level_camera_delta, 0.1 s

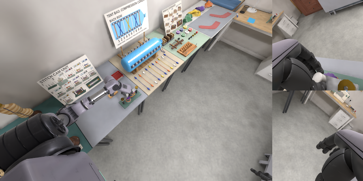R 509 588 -156, 0 100 0, 71 0 71, 96, tips 15 -12 123, 26 105 124, 5 106 125, -16 106 122, -40 102 103. L -75 791 375, 0 100 2, -100 0 0, 14, tips 15 -31 123, 22 -59 125, 5 -60 124, -12 -43 56, -28 -40 51. Base. Head 45 62. Camera 916, 0 88 47, 100 0 0

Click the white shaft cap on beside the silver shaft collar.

R500500500 L500506500500500500486t504472489i499514494m500513494r500500500l500500500 B500500500 E501499
